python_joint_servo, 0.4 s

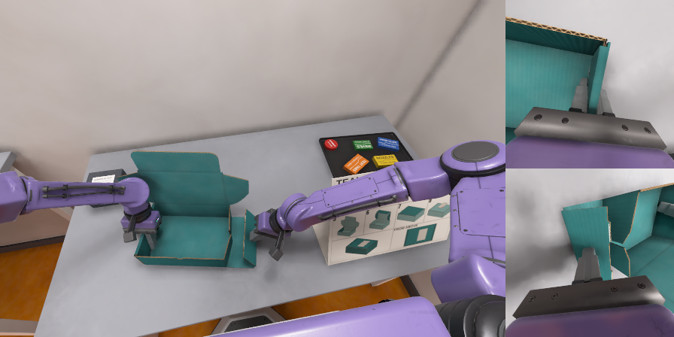R joints 89 45 52 122 -112 -30 108, 369 -55 61, 11 52 -85, 17 83 53, 0. L joints 103 36 32 94 -46 -67 45, 410 276 27, -34 7 -94, 19 98 0, 13. Torso joints 830. Base. Head -9 53. Camera 122 -12 740, 60 -9 -80, -16 -99 0
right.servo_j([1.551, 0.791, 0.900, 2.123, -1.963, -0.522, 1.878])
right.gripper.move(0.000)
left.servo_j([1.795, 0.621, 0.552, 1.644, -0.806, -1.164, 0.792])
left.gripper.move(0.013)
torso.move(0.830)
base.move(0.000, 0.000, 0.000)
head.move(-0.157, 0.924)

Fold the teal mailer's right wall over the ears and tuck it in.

right.servo_j([1.558, 0.697, 0.853, 2.066, -1.900, -0.671, 1.948])
left.servo_j([1.777, 0.609, 0.559, 1.615, -0.769, -1.193, 0.786])
left.gripper.move(0.000)
base.move(0.000, 0.000, -0.001)
